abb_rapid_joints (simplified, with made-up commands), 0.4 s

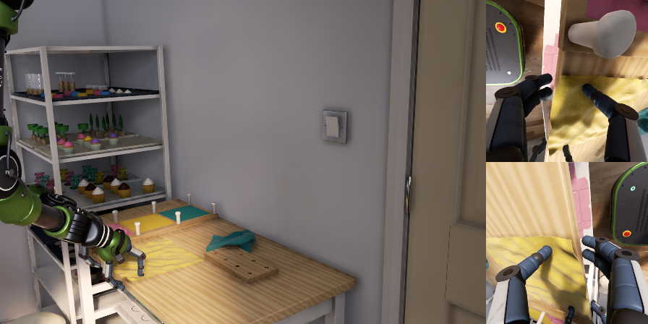R joints -41 -20 79 -80 -38 -71, 357 -102 785, 35 5 -94, -93 13 -34, 45, tips 0 -32 145, 12 31 146, -12 31 146. L joints -43 -20 79 -80 -37 -72, 358 90 784, 34 -5 -94, 94 8 34, 45, tips 0 32 145, 12 -30 147, -12 -30 146. Torso joints 802. Base. Camera -134 -1303 1383, 59 78 -21, 80 -60 -3
T_ROB_R: MoveAbsJ [-41.3,-20.5,79.3,-80.0,-38.0,-70.5], v10, fine, tool0;
T_ROB_R: g_MoveTo 45.1;
T_ROB_R: Set_thumb [0.0,-31.7,145.3];
T_ROB_R: Set_index [11.5,30.6,146.4];
T_ROB_R: Set_middle [-11.5,30.5,146.3];
T_ROB_L: MoveAbsJ [-43.0,-19.6,78.6,-79.9,-37.5,-72.0], v10, fine, tool0;
T_ROB_L: g_MoveTo 45.3;
T_ROB_L: Set_thumb [0.0,32.0,145.3];
T_ROB_L: Set_index [11.5,-30.4,146.5];
T_ROB_L: Set_middle [-11.5,-30.3,146.4];
Set_torso [802.1];
Set_base [0.0,0.0,0.0];

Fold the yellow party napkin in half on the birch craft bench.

T_ROB_R: MoveAbsJ [-41.4,-20.2,78.6,-80.5,-38.1,-69.8], v10, fine, tool0;
T_ROB_R: g_MoveTo 45.3;
T_ROB_R: Set_thumb [0.0,-32.0,144.9];
T_ROB_R: Set_index [11.5,30.9,146.4];
T_ROB_R: Set_middle [-11.5,31.4,146.5];
T_ROB_L: MoveAbsJ [-42.8,-19.4,78.3,-80.0,-37.3,-71.9], v10, fine, tool0;
T_ROB_L: g_MoveTo 45.8;
T_ROB_L: Set_thumb [0.0,32.2,145.0];
T_ROB_L: Set_index [11.5,-30.7,146.6];
T_ROB_L: Set_middle [-11.5,-30.7,146.5];
